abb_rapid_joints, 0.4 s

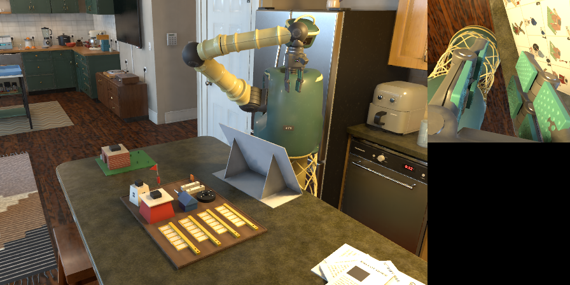R joints 129 32 95 111 131 101 -109, 500 -3 462, 0 0 -100, 24 -97 0, 34. Torso joints 653. Base. Camera 2092 -44 797, -92 -18 -36, -19 98 0
MoveAbsJ [128.7,31.8,95.2,110.8,130.5,100.5,-109.4], vmax, fine, tool0;
g_MoveTo 34.0;
Set_torso [653.3];
Set_base [0.0,0.0,0.0];

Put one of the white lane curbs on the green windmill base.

MoveAbsJ [128.7,31.9,95.2,110.9,130.5,100.6,-109.4], vmax, fine, tool0;
Set_base [1.1,-0.1,-14.0];
